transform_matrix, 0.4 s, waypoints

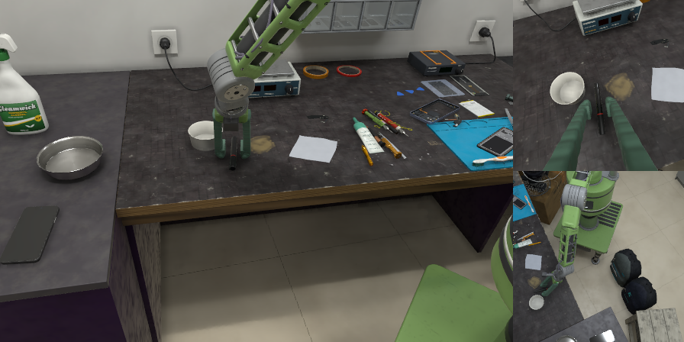R 821 -36 25, 28 -40 -87, -82 -57 0, 38. Camera 314 648 632, 42 -66 -62, -83 -56 4
matrix: 0.492 -0.824 0.281 0.821 -0.719 -0.567 -0.401 -0.036 0.490 -0.005 -0.872 0.025; gripper: 0.038

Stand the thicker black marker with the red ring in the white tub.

matrix: 0.493 -0.823 0.284 0.822 -0.718 -0.569 -0.402 -0.037 0.492 -0.006 -0.871 0.025; gripper: 0.007
